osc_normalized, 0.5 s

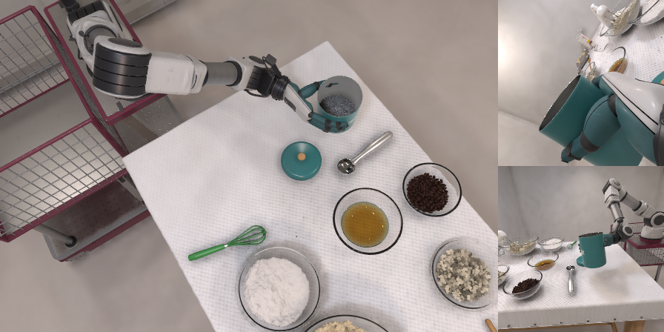R 693 -649 1017, 90 -43 0, -42 -90 -14, 96, tips 15 -6 124, 20 110 120, 3 108 125, -13 109 121. Camera 275 -1033 1975, 13 35 -93, 85 -52 -7

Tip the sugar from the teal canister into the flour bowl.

[-0.489, -0.439, 0.241, 0.275, -0.362, -0.203, -0.76, 0.000, 0.000, 0.000, 0.000, 0.000, 0.000, 0.000, 0.000, 0.000, 0.000, 0.000, 0.000]
